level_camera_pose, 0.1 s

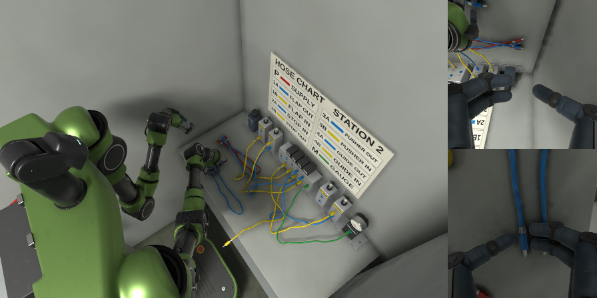R -169 1267 664, 0 100 0, -88 0 -48, 18, tips 0 -19 130, 12 17 131, -12 17 131. L -263 1029 783, 48 82 31, -55 0 84, 24, tips 0 21 130, 12 -20 131, -12 -20 131. Base. Camera 1277, -8 85 52, 100 10 0
R458817416500600500412500452018t500500500i500500500m500500500 L434757446548582531445500584024t500500500i500500500m500500500 B500500500

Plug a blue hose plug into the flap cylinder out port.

R460818417500600499411500454018 L434757446548582531445500584025t500501500i500499500
